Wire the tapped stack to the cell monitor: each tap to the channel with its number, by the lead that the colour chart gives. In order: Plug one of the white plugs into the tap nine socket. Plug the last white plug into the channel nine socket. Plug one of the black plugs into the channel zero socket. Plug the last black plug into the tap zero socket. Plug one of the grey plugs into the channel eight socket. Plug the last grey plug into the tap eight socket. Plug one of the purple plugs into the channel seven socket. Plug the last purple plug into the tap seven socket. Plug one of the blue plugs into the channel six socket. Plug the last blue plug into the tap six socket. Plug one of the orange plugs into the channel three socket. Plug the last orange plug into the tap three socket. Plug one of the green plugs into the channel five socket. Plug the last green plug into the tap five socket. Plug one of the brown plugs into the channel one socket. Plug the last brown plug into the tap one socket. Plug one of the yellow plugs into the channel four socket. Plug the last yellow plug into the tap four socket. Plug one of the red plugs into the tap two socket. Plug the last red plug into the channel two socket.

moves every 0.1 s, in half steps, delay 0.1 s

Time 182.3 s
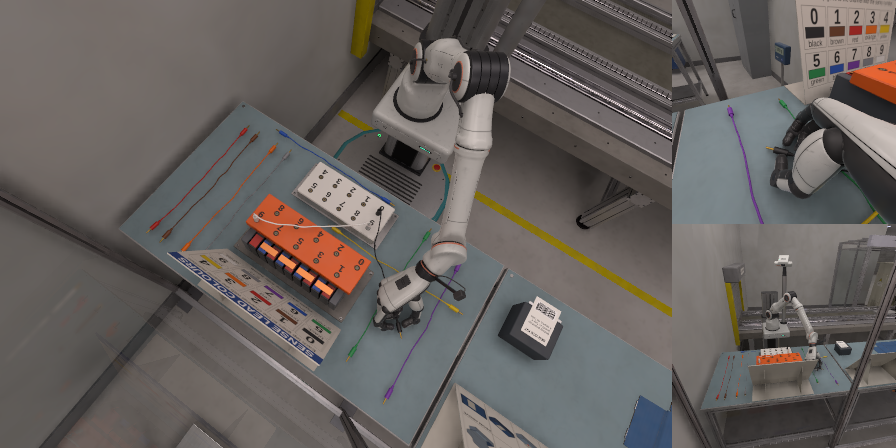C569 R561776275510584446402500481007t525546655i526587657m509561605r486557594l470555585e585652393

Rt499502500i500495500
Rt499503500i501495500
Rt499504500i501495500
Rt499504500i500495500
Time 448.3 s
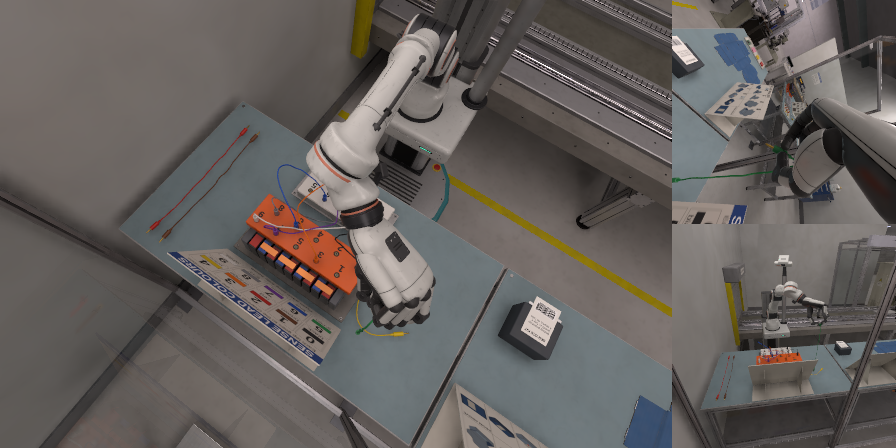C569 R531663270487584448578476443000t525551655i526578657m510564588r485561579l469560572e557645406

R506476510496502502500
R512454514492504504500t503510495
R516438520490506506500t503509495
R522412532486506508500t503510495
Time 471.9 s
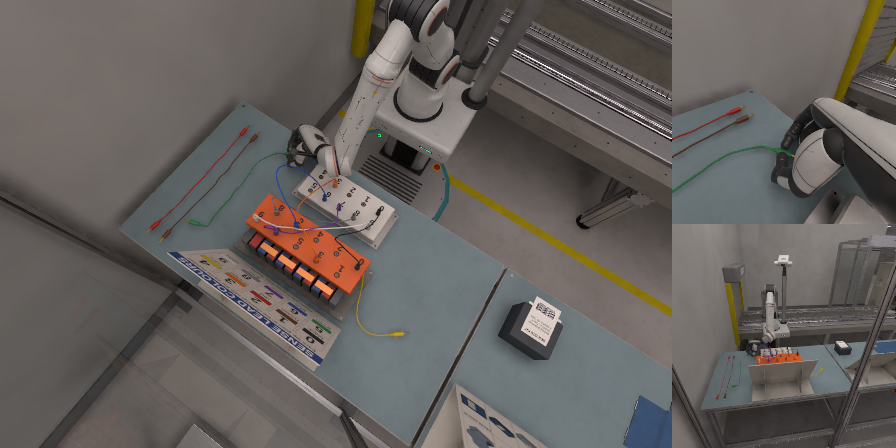C569 R476776416445584501502500600001t526549655i526579657m510564589r485561580l468559573e551638422

Rt500495500i499507500m500499503r500499502l501499501
Rt499492500i499510500m500499508r500500505l500499502
Rt499495500i499508500m499497510r501497508l501498504
Rt499498500m499499510r500499504l502497508
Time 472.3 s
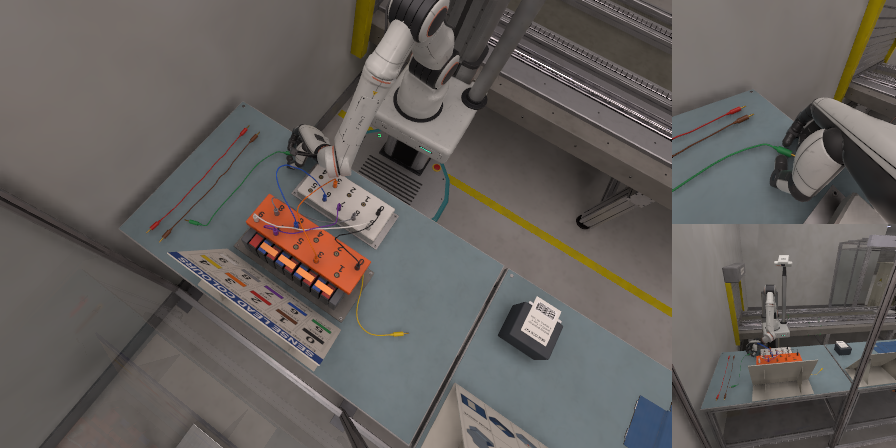C569 R476776416445584501502500600012t525543654i525588657m510562595r485560583l468558574e551638422

Rm499500508r500496506l501499505
Rm500500503r500497505l500500504
Rm500501503l501500502
Rr500500503l501500502
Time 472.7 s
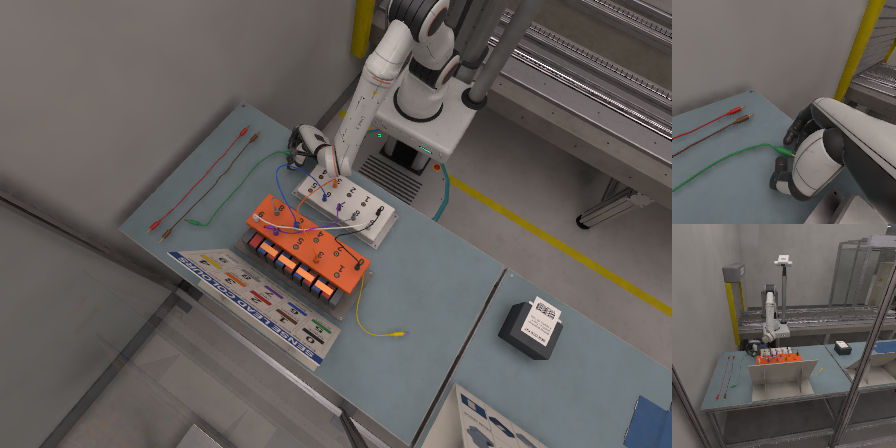C569 R476776416445584501502500600013t525542654i525591657m509561603r486556591l469556581e551638422

Rr500501502l501500502
Rm500500501l500500502
Rr500501501
R500498502
R494488502498500502500l501499501
R484474498496500506500
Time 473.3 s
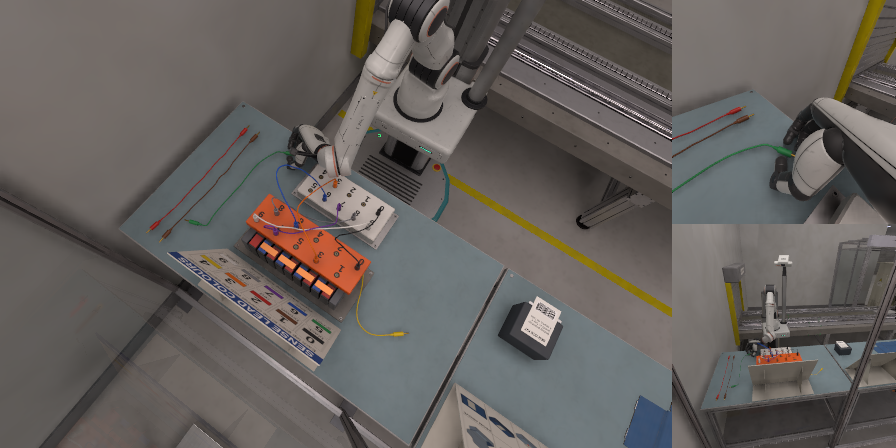C569 R475776416445584501502500600013t525542654i525591657m509562605r486557594l469556584e551638422

R460458487494500512500
R436446477494494518500
R418442471500484524500
R408440467508472530500
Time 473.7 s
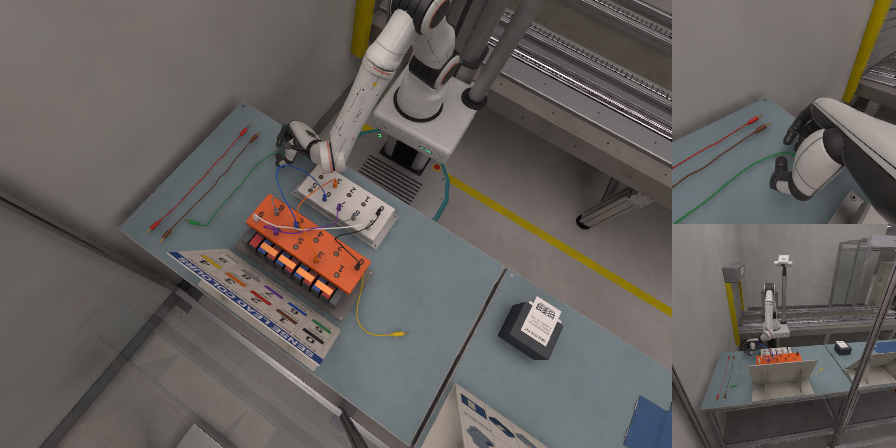C569 R464766412437578496499504600013t525542654i525591657m509562605r486557594l470555585e552636425

R416444469516464532500
R434454475520458530500
R450462483520456528500
R462470489520456526500
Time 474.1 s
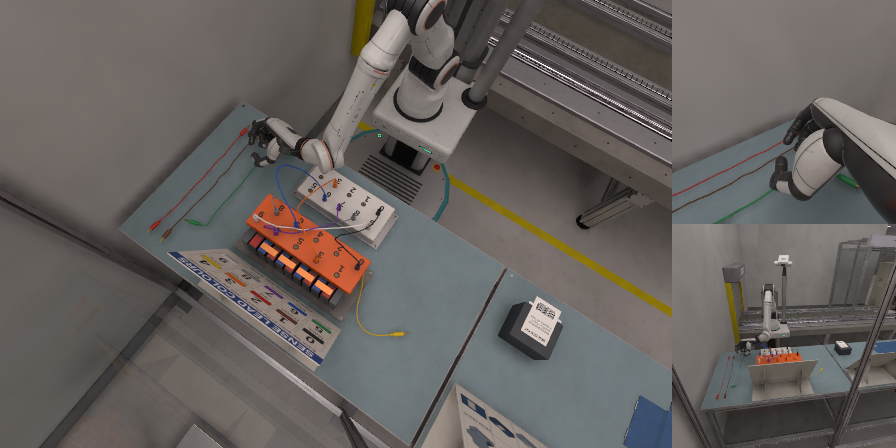C569 R445753405424563484469486594013t525542654i525591657m509562605r486557594l470555585e550636426

R472476494518458522500
R480480498514458520500
R486482500512460518500
R492486504508460514500
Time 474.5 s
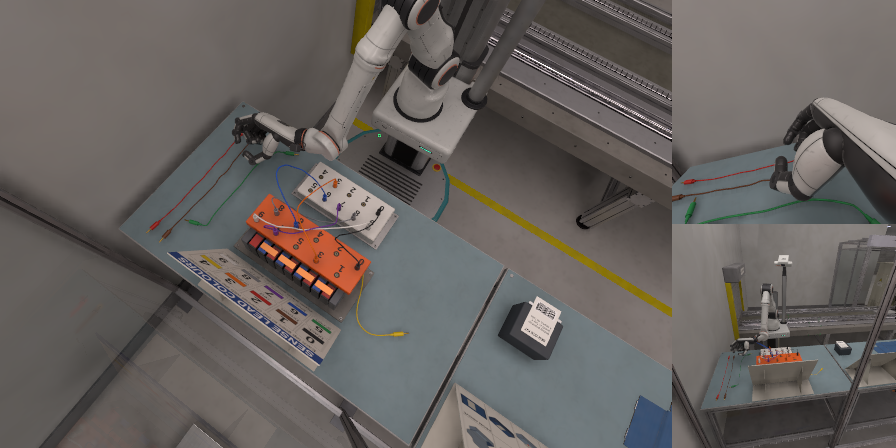C569 R440749404423556469447471580013t525542654i525591657m509562605r486557594l470555585e548636429

R496490506506462512500
R500492508504464510500
R504492510502464508500
R506494512500464506500
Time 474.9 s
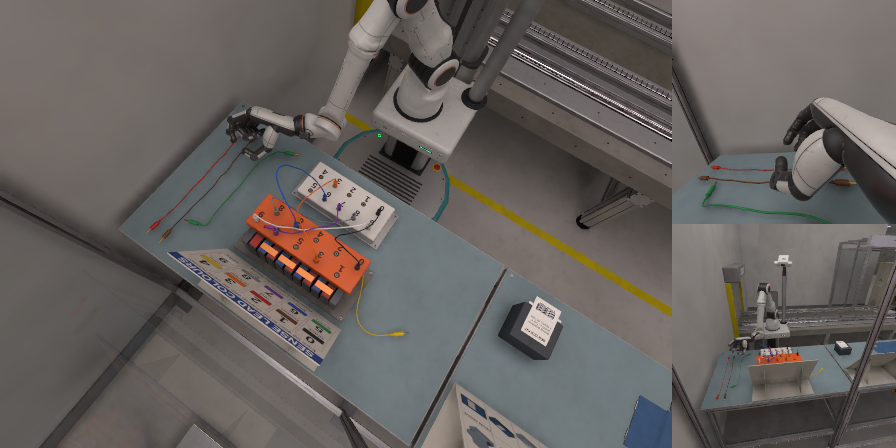C569 R439746403429551451431463562013t525542654i525591657m509562605r486557594l470555585e545635436

R510496514500464504500
R512498512498464504500
R516500514498464502500
R518502516498464500500
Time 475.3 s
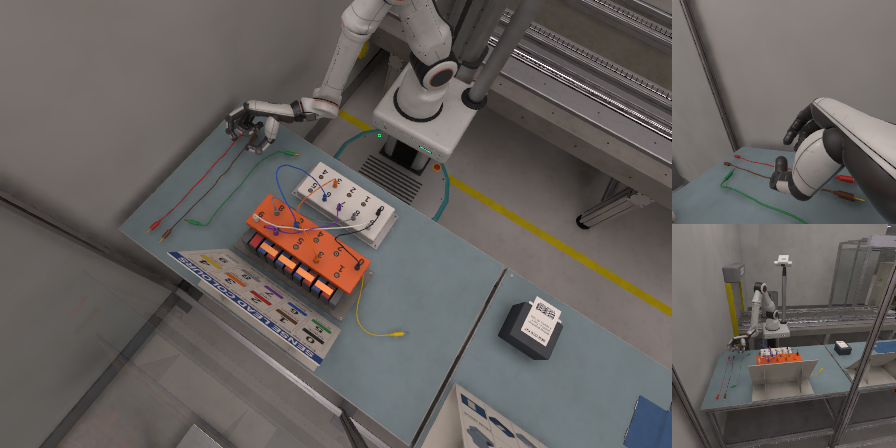C569 R441746405445549433417460539013t525542654i525591657m509562605r486557594l470555585e540635448

R520500518498464500500
R520502518498464498500
R522504518500462498500
R524506518500460498500
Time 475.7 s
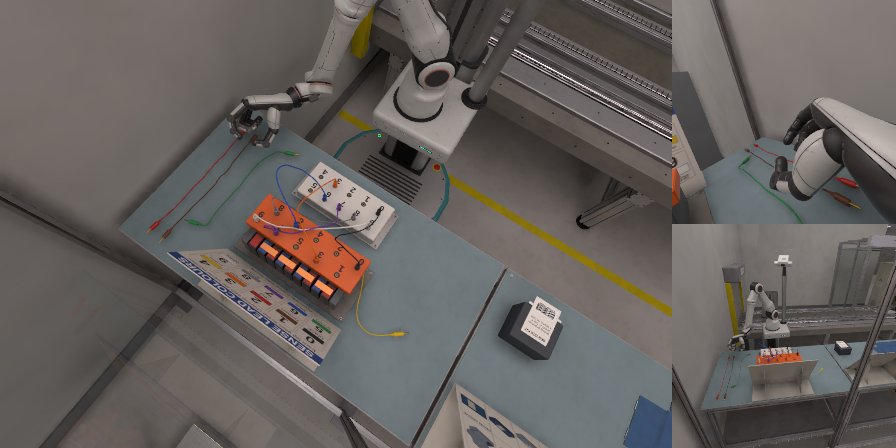C569 R445746408462549422410461519013t525542654i525591657m509562605r486557594l470555585e538636456

R526508518502458498500
R528508518506456498500
R530510520510454500500
R530510520514452500500
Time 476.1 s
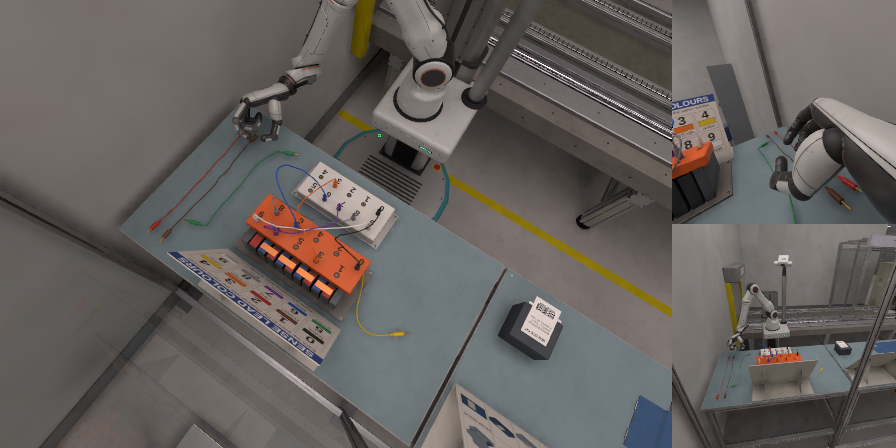C569 R452748411488552415408461489013t525542654i525591657m509562605r486557594l470555585e534639465

R532510518518450500500
R534510516522448500500
R534512516526448500500
R532514516530448500500
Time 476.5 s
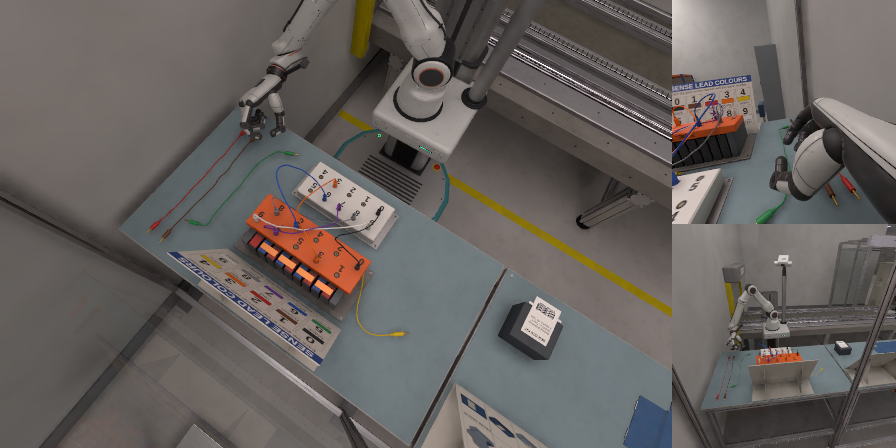C569 R460751415517563424419465452013t525542654i525591657m509562605r486557594l470555585e531641470

R532514514532450502500
R532514510532452502500
R534516508532452500500
R532520508532454498500
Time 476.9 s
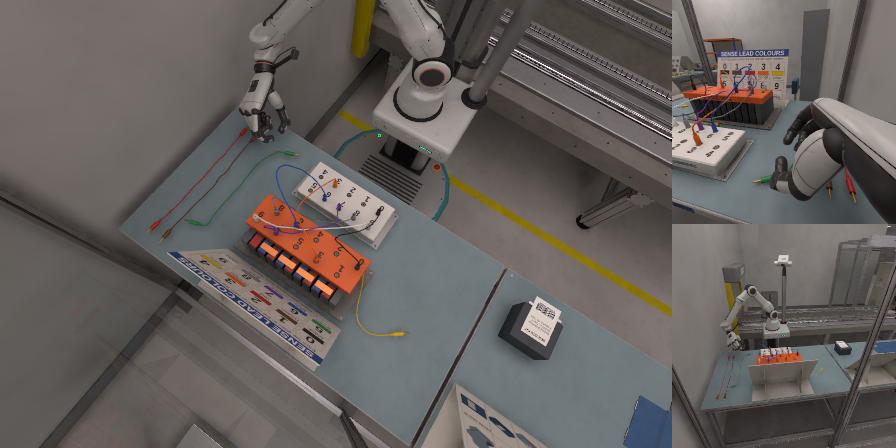C569 R468755420540578451443479420013t525542654i525591657m509562605r486557594l470555585e530642469

R528522508528462498500
R524520508524470498500
R516518506516480498500
R508514504510490498500
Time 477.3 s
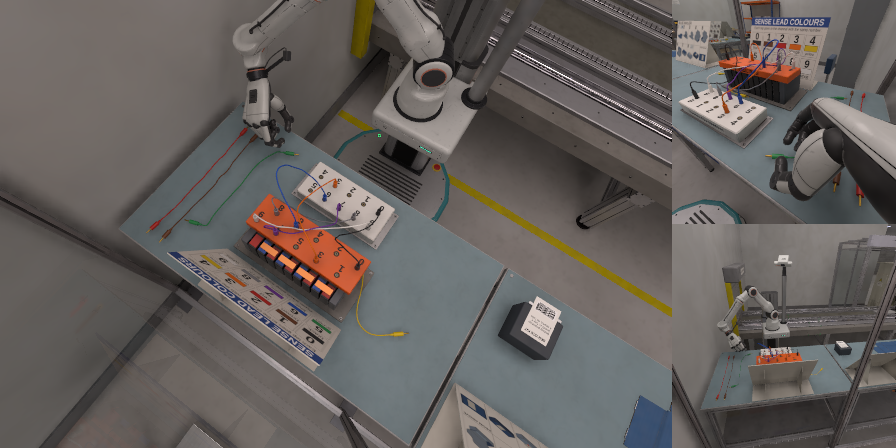C569 R474761423551584480467498406013t525542654i525591657m509562605r486557594l470555585e527644463

R504508504504496500500
hold
hold
hold
hold
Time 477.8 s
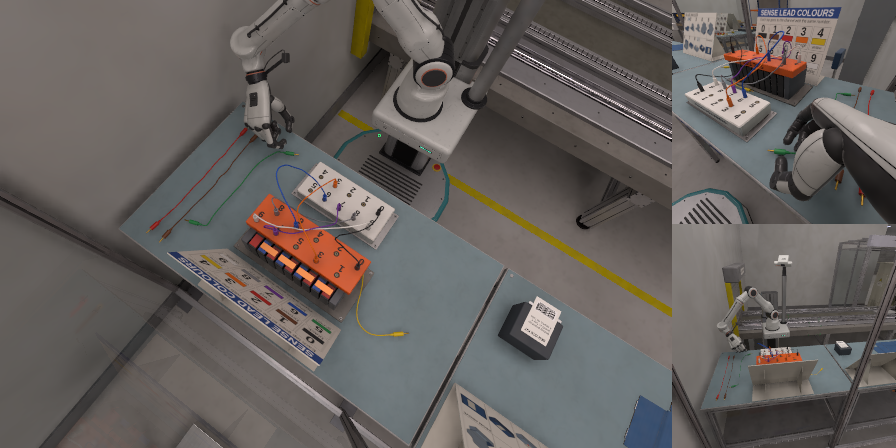C569 R475762424552584482468500405013t525542654i525591657m509562605r486557594l470555585e526644463

R502500498
R502500496
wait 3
R504502494
R504506486
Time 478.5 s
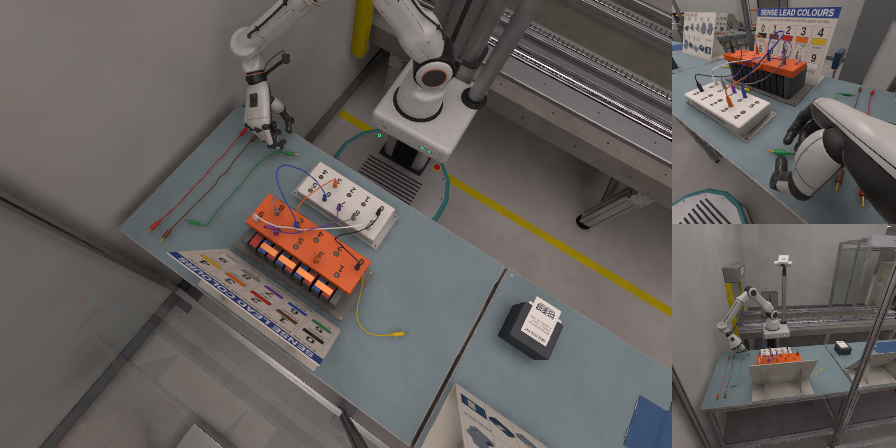C569 R475763423552584482468500405013t525542654i525591657m509562605r486557594l470555585e526644463

R504518472
R504528466500502500500
R504540470
R504546480
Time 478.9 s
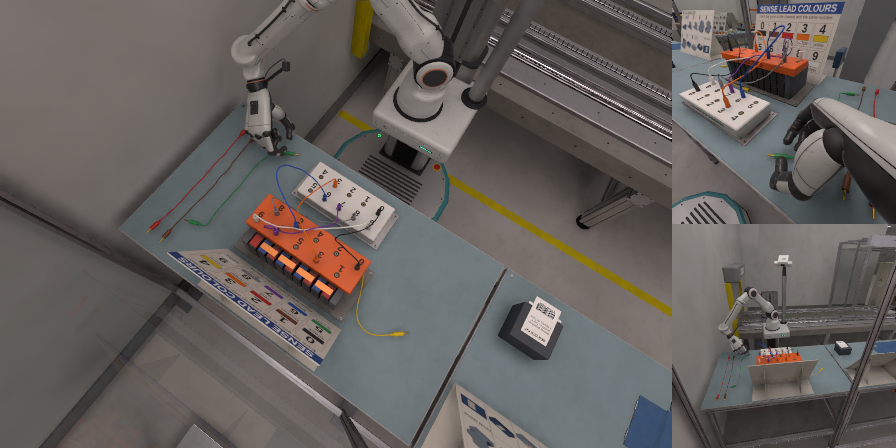C569 R475768417552584482468500405013t525542654i525591657m509562605r486557594l470555585e523647460

R504540490
R502526498
R502516500
R502512500
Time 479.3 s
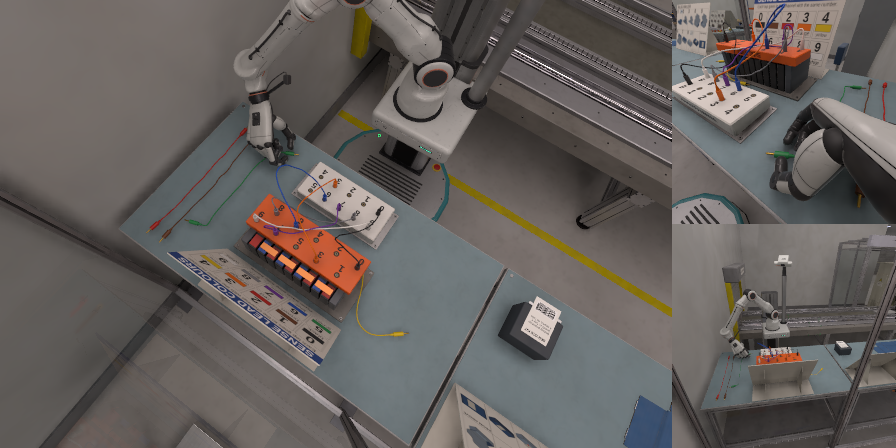C569 R476775415552583482468500405013t525542654i525591657m509562605r486557594l470555585e520650459

hold
hold
Rt500503500i500497500
Rt499505500i500495500
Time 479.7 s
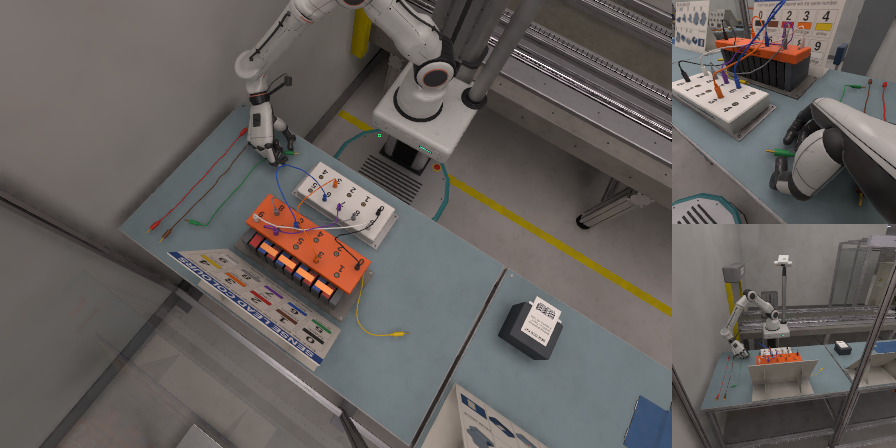C569 R475776415551584482467499405013t525542654i525590656m509562605r486557594l470555585e520650460

hold
Ri500495500
Rt499503500i500495500
hold
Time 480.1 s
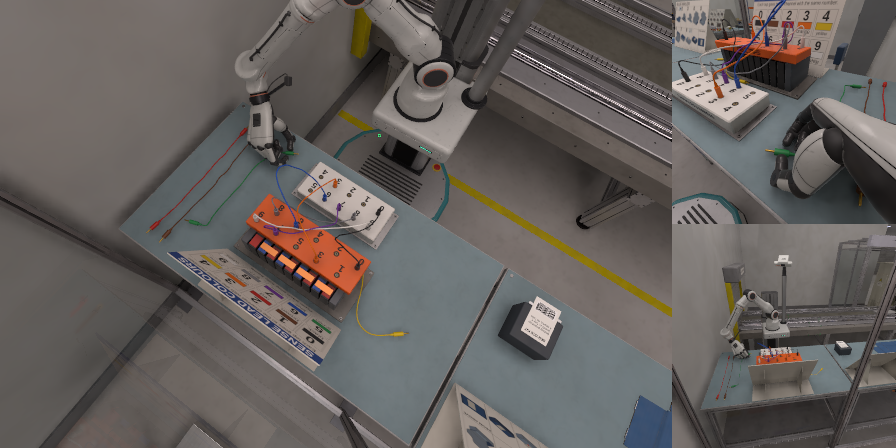C569 R475776415551584482468499405007t525546654i525586656m509562605r486557594l470555585e520650460

Rt499503500i500495500
Rt499504500i500495500
Ri500495500
Rt499504500i501495500
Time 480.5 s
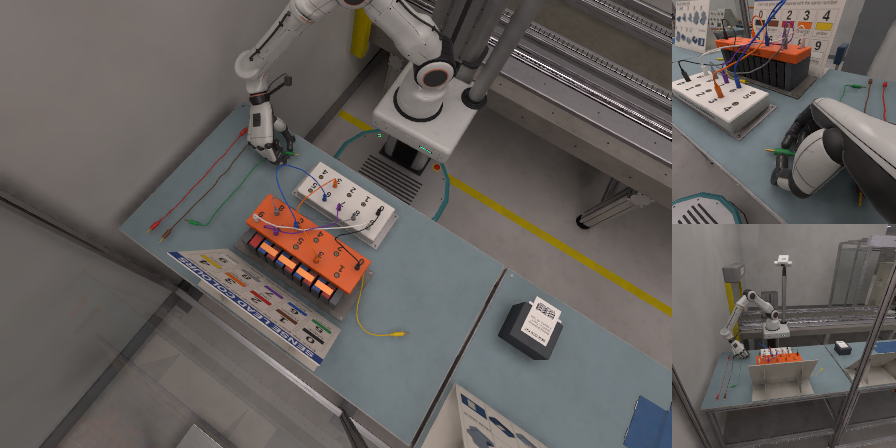C569 R475776415551584482468500405002t525548655i526580657m509561605r486557594l470555585e520650460

Rt499505500i501495500
Rt499502499i500498499
Rt499505498i500496497m500500498r500500497l500501498
Rt500507497i501493496m500499495r500500496l501500496
